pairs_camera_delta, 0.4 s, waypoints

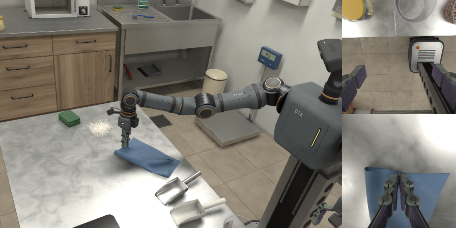R -203 128 1356, -15 87 47, 41 -38 83, 2. L 435 337 817, -13 83 54, -52 -53 67, 106. Camera 900, 14 -83 -54

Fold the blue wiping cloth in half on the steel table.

R: position x=+33 y=-60 z=-33 rotation rx=-13.8 ry=-4.1 rz=+0.1 grip=+3 | L: position x=+1 y=-1 z=+1 rotation rx=-0.1 ry=-0.1 rz=+0.1
